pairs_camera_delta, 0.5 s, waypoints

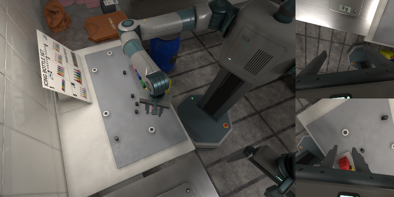R 30 70 798, -1 49 87, -97 -21 10, 50. L 333 252 529, -2 49 87, -69 -64 35, 128. Base. Camera 876, 2 -49 -87

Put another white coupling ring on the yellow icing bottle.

R: position x=-6 y=+81 z=+50 rotation rx=+0.2 ry=-15.4 rz=-26.9 | L: position x=+0 y=+0 z=+0 | base forward=+0 left=+0 turn_left=+0.0
